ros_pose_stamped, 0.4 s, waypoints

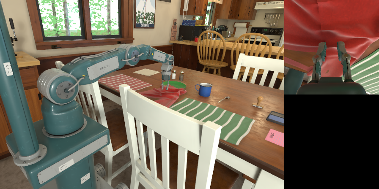R -9 -710 816, 0 0 -100, -82 -57 0, 20. Base. Camera -585 248 1232, 58 -71 -39, -77 -64 3
pose: {position: {x: -0.0087, y: -0.7099, z: 0.8163}, orientation: {x: -0.886, y: 0.464, z: 0.002, w: 0.002}}
gripper: {position: 0.0203}
base: {forward: 0.0000, left: 0.0000, turn_left: 0.000}

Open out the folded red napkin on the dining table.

pose: {position: {x: -0.0145, y: -0.7044, z: 0.7727}, orientation: {x: -0.896, y: 0.444, z: 0.002, w: 0.002}}
base: {forward: 0.0000, left: -0.0001, turn_left: 0.000}
